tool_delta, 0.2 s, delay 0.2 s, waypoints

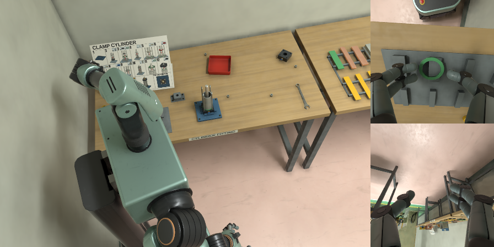R 103 1371 328, 44 85 30, -57 0 82, 70, tips 0 -44 145, 12 43 147, -12 43 147. L -313 1438 917, 0 100 0, -99 0 -15, 53, tips 0 36 133, 12 -34 133, -12 -34 133. Base. Camera 2317, -7 84 54, 100 9 0

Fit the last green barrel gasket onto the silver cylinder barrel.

R500500500500500500499t500501501i500500500m500500500 L499498511500500500504t500501502i500498503m500498503 B500500500
